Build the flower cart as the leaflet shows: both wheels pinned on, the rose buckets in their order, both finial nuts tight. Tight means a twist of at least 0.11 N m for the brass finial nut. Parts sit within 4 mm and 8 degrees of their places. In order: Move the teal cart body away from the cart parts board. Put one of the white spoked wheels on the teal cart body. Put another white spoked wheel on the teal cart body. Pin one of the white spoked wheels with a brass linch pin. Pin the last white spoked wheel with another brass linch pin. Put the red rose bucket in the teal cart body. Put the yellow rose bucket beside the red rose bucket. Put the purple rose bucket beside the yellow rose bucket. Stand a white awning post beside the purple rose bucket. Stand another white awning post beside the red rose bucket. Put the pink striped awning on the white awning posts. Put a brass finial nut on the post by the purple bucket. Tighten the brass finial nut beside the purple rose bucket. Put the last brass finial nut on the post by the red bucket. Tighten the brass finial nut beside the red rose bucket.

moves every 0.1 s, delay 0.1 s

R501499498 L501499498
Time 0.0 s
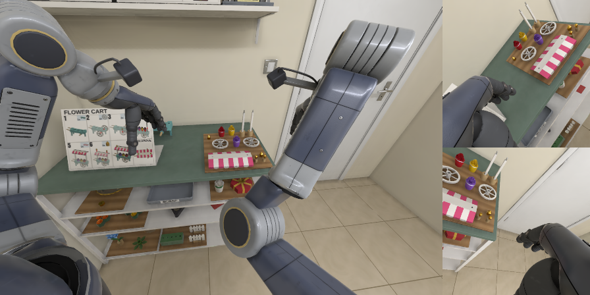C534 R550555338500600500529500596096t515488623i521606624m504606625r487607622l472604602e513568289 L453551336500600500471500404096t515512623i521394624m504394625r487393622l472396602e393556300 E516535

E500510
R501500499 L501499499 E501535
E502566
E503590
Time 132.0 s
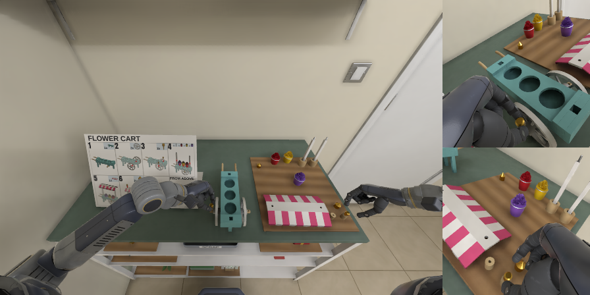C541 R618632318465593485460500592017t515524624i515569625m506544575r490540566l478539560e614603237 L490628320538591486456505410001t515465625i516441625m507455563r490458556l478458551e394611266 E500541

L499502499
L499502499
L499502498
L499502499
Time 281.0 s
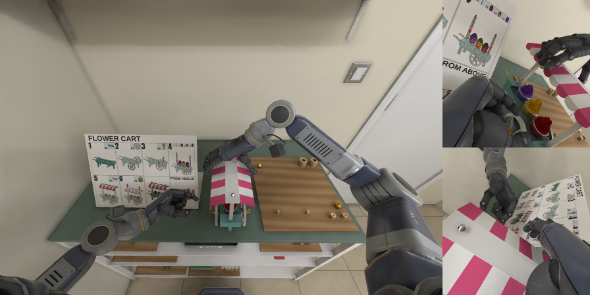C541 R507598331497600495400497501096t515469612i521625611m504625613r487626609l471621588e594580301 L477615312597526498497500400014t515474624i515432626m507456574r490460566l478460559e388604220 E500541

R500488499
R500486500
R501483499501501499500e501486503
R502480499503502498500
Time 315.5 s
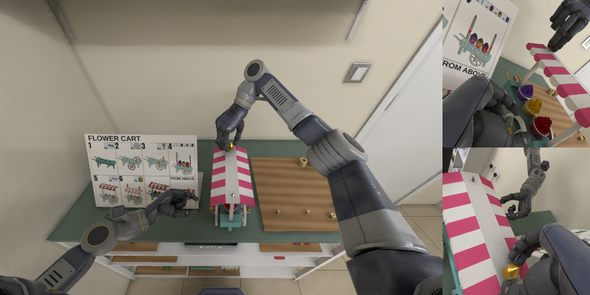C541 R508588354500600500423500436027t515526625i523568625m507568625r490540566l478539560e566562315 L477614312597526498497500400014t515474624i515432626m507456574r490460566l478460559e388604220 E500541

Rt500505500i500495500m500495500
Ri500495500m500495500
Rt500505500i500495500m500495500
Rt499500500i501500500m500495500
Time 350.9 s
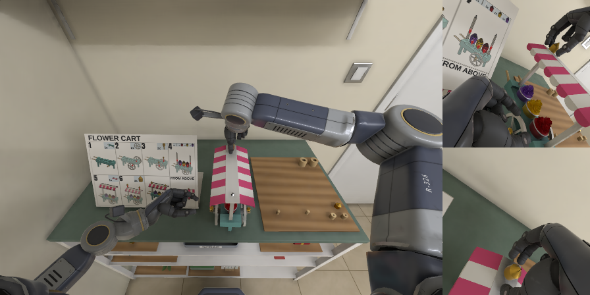C541 R508588354501600500504500600035t515521624i524571625m506571625r490541565l479539559e582544308 L477614312597526498497500400014t515474624i515432626m507456574r490460566l478460559e388603220 E500541

R502500499500469500500r500500501e523515490
R501500499500468500500
R500499499500468500500
R501499499501468501500e512518495
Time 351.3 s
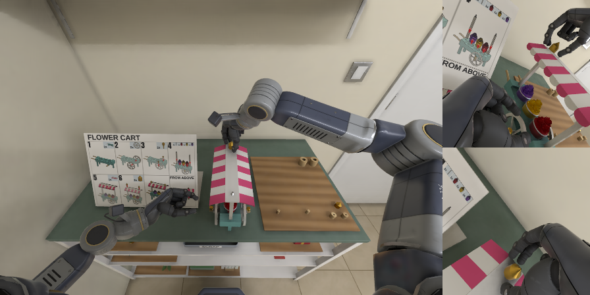C541 R508587354501600500457501590034t515522624i524571625m506571625r490540566l479539559e591549304 L477613313597526498498500400014t515474624i515432626m507456574r490460566l478460559e387603220 E500541

R501499499501468501500
R501499499500468500500
R500500499500468500500
R500500499500468500500
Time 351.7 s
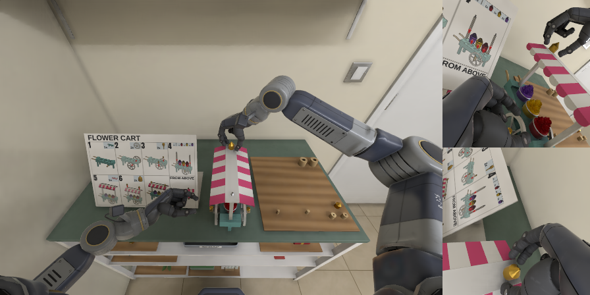C541 R508588354500600500420500560034t515522624i524571625m506571625r490540566l479539559e595558303 L477614313597526498498500400014t515474624i515432626m507456574r490460566l478460559e387603220 E500541

R500500499500468500500e488510508
R501500499500468500500
R501499499501468500500
R500499499501467500500
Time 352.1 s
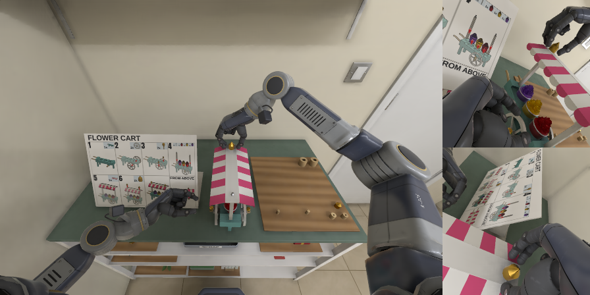C541 R508588354500600500401500515034t515522624i524571625m506571625r490540566l479539559e590564306 L477614312597526498498500400014t515474624i515432626m507456574r490460566l478460559e388603220 E500541

R500499499500467499500e473496513
R500499499500468499500
R500500499500468500500
R500500499500469500500
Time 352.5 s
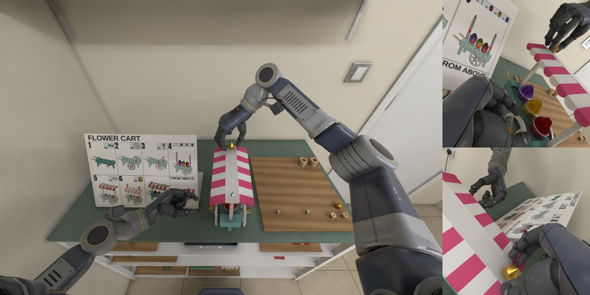C541 R508588354500600500406500466034t515522624i524571625m506571625r490540566l479539559e579563311 L477614312597526498497500400014t515474624i515432626m507456574r490460566l478460559e388603220 E500541

R501499499500475500500
R501499498501482500500e482490504
R501500499501491499500
R501501499
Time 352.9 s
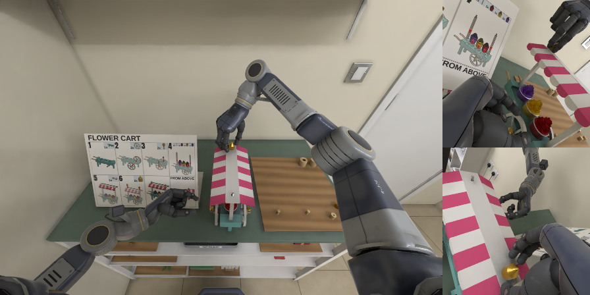C541 R508588354500600500423500437034t515522624i524571625m506571625r490540566l479539559e568560315 L477614312597526498498500400014t515474624i515432626m507456574r490460566l478460559e388603220 E500541

R501501499500500500500
hold
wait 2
R502499498t500504500i500495500m500496500
R503498498
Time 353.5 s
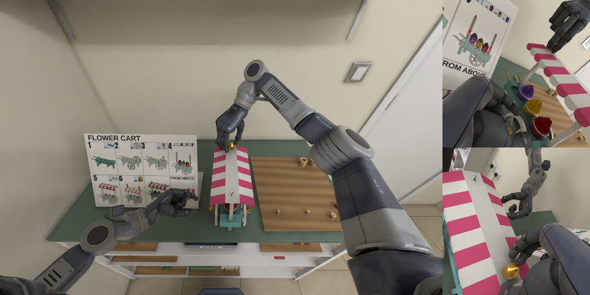C541 R508588354500600500423500436034t515522624i524571625m506571625r490540566l479539559e567560315 L477614312597526498497500400014t515474624i515432626m507456574r490460566l478460559e388603220 E500541

Rt500504500i500495500m500496500
Rt500504500i500495500m500496500
Ri500495500m500496500
Rt499503500i500495500m500496500
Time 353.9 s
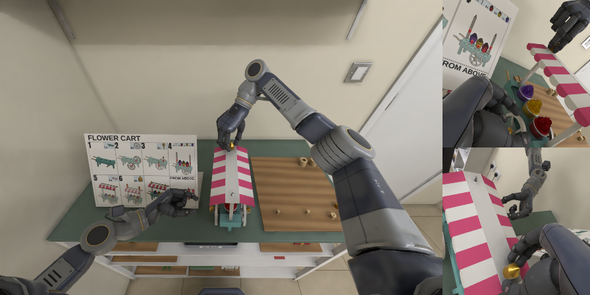C541 R509588354500600500423500436024t516527624i524565625m506566625r490540566l479539559e567559315 L477614312597526498497500400014t515474624i515432626m507456574r490460566l478460559e388603220 E500541

Rt499503500i500495500m500496500
Rt500504500i500495500m500496500
Rt500504500i500494500m500496500
Rt500499500i500499499m500496500
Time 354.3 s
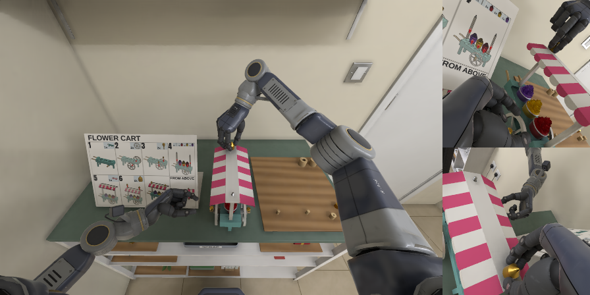C541 R509588354500600500423500436015t515530624i524560626m506561625r490540566l479539559e567559315 L477614312597526498497500400014t515474624i515432626m507456574r490460566l478460559e388603220 E500541

Rt500502499i499498499m501500500
Rt501507498i499496498m500499499r500500499l500500499
Rt501513497i499494499m500498498r500500497l500500497
Rt501509498i499495499l501500497
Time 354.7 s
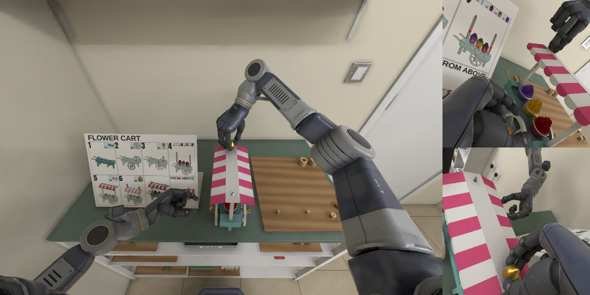C541 R509588354500600500423500436014t515529624i524558625m506560625r490540566l479539559e567559315 L477614312597526498497500400014t515474624i515432626m507456574r490460566l478460559e388603220 E500541

R501499499500501500500r500500497
R501499499500504500500r500500497l501501498
R500499499500508500500t501508498i499494498l500500498
R501499498500513500500m500496499r500500497l500500498
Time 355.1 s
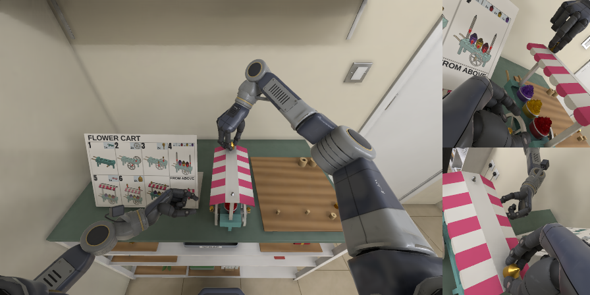C541 R509588354500600500421500438013t515531624i524558626m506560625r490540562l479540556e568560315 L477614312597526498497500400014t515474624i515432626m507456574r490460566l478460559e388603220 E500541

R501499498500517500500l500500498
R501499499501519500500t502509498r500501497l500501498
R500499499501519500500l500501498
R500499499500519501500r500501498l500501498e518502494
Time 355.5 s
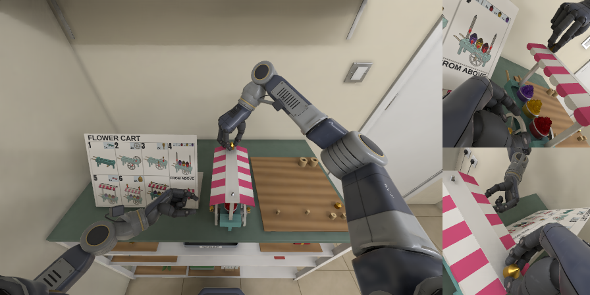C541 R508588354501600500409501459012t514531624i524558626m506560625r490541559l479540553e575563313 L477614312597526498497500400014t515474624i515432626m507456574r490460566l478460559e388603220 E500541

R501499499500518501500r500501498
R501499499500518500500t503510497m500496498l500501499
R500499499500519500500r500501499
R500500499500519500500r499501499
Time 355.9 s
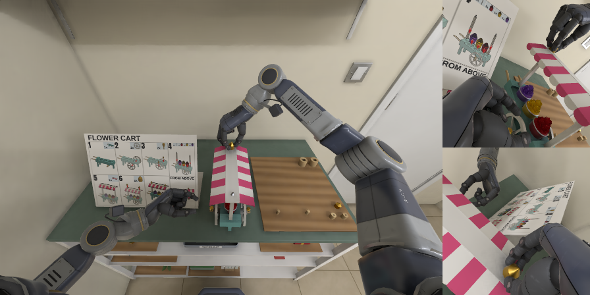C541 R508588354500600500401500486012t514531624i524558626m506560625r490542557l478541551e583564310 L477614312597526498497500400014t515474624i515432626m507456574r490460566l478460559e388603220 E500541

R501499499500519500500i498494498
R501499499501519500500t502511497e513497493
R500499499501518500500
R500499499500518500500
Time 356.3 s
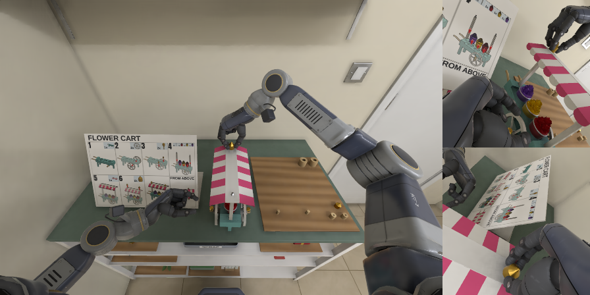C541 R508588354500600500401500516012t515531624i524558626m506559625r489543556l478542551e589564307 L477614312597526497497500400014t515474624i515432626m507456574r490460566l478460559e388603220 E500541

R501499499500519501500e511494494
R501499499501519500500
R501499498500519500500
R500499498500519500500
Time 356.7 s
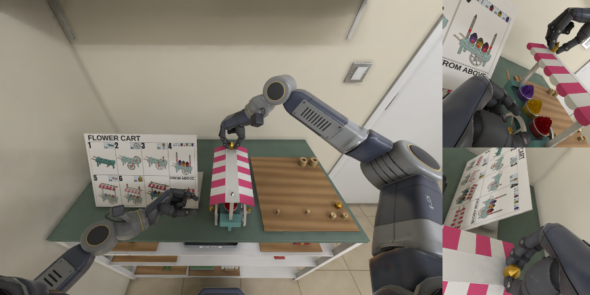C541 R508588355500600500410500543012t515531624i524558626m506559625r489543556l478542551e593561304 L477614312597526498498500400014t515474624i515432626m507456574r490460566l478460559e388603220 E500541

R500499499500519500500
R501499499500518500500e502488498
R501499499500518500500
R501499500500519500500
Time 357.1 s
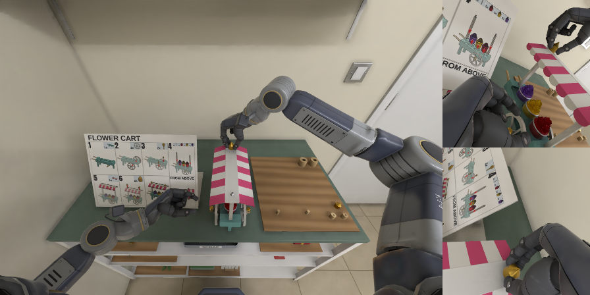C541 R508588354500600500426500567012t515531624i524558626m506559625r489543556l478542551e595557303 L477614312597526498497500400014t515474624i515432626m507456574r490460566l478460559e388603220 E500541

R501499500500519500500
R500499499500519500500e496486501
R500499499501519500500
R500499499501519500500
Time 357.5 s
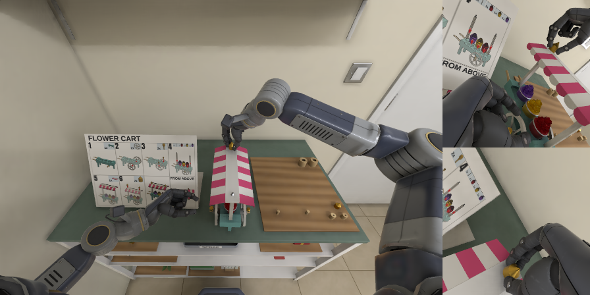C541 R508588355500600500448500585012t515531624i524558626m506559625r489543556l478542551e594552303 L477614312597526498497500400014t515474624i515432626m507456574r490460566l478460559e388603220 E500541

R500499499500519500500
R501499499500519500500e488487504
R501500499500518500500
R501500499500518500500
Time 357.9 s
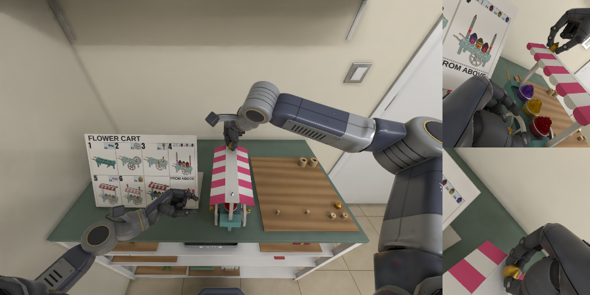C541 R508588355500600501475499597012t515531624i524558626m506559625r489543556l478542551e590547304 L477614312597526498498500400014t515474624i515432626m507456574r490460566l478460559e388603220 E500541

R501499499500519500500
R501500499500519500500
R500500499500518500500e483491506
R500500499500515499500
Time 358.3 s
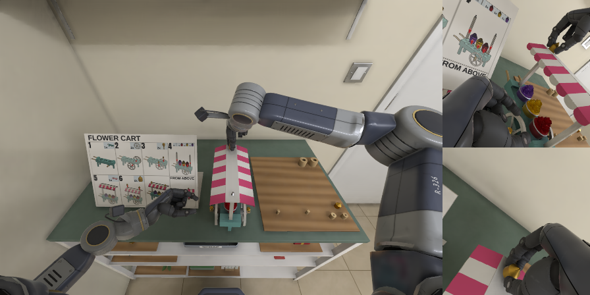C541 R509588355500600501503499600012t515531624i524558626m506559625r489543556l478542551e584543307 L477614312597526498497500400014t515474624i515432626m507456574r490460566l478460559e388603220 E500541

R501500499500510499500
R501500499500505500500
hold
hold
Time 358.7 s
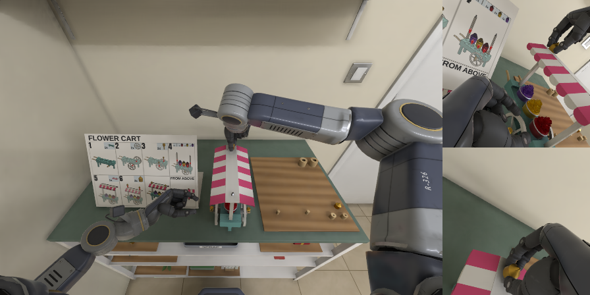C541 R509588355500600501519499598012t515531624i524558626m506559625r489543556l478542551e580541308 L477614313597526498497500400014t515474624i515432626m507456574r490460566l478460559e388603220 E500541

Rt503508498i499495498
Rt501503500i500498500m500499500
Rt500499500i500501500m500501500
Rt500498500i500502500m500502500
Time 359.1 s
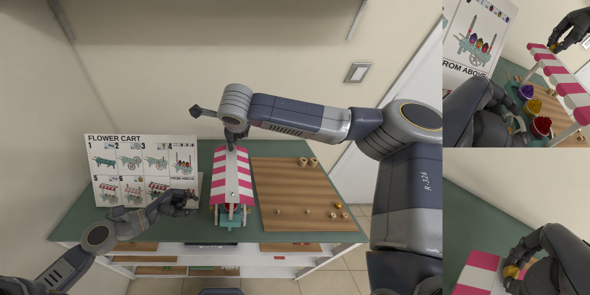C541 R509588355500600501519499598013t515531624i524559626m506560625r489543556l478542551e580541308 L477614313597526498497500400014t515474624i515432626m507456574r490460566l478460559e388603220 E500541

Rt500497500i500504500m500504500
Rt500496500i500505500m500505500
R501499499t500492500i500512500m500510501r500500503l501498502
Rt500494500i500509499m500508500r500499504l500499503
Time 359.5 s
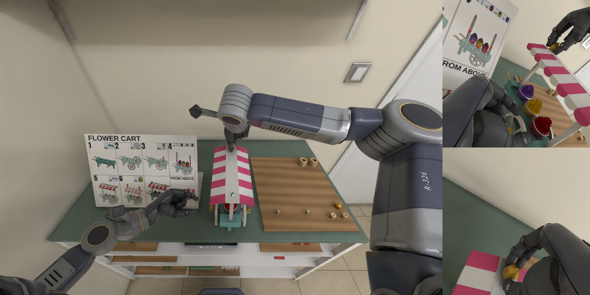C541 R509588355500600501519499598022t515527624i524563626m506564625r489543556l478542551e580541308 L477614312597526498498500400014t515474624i515432626m507456574r490460566l478460559e388603220 E500541

Rt500497500r501498507l501498506
Rr500499504l500499504
Rr500501503
R500498499r500500502l500500502
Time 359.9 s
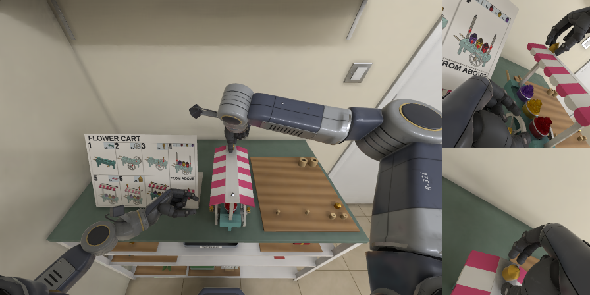C541 R509588355500600501519499598034t514522624i524571625m506571625r490541562l479540556e580541308 L477614312597526498497500400014t515474624i515432626m507456574r490460566l478460559e388603220 E500541

R500498499500499500500r500500502
R500498499500494500500
R501499499500486500500r500500502l500500501
R501500499500477500500e520507493
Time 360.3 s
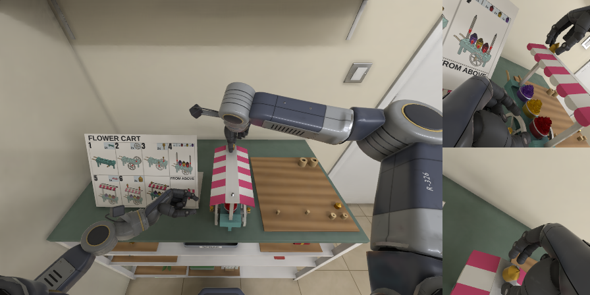C541 R509588355501600500512499599034t514522624i524571625m506571625r490541565l478540558e581541308 L477614312597526498497500400014t515474624i515432626m507456574r490460566l478460559e388603220 E500541

R501499499500471500500r500499501l500500501
R501499499500469500500
R501499500500468501500
R501499500500468501500e516519493
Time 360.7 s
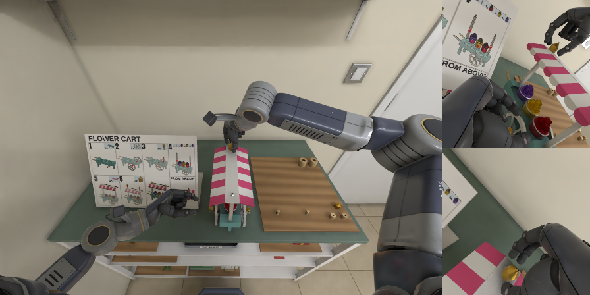C541 R508588355501600500475500597034t514522624i524571625m506571625r490540566l478539559e590547305 L477615312597526498497500400014t515474624i515432626m507456574r490460566l478460559e388604220 E500541

R501499499500468500500
R500499498500468500500
R500499499500468500500
R501500499500468500500e497516503
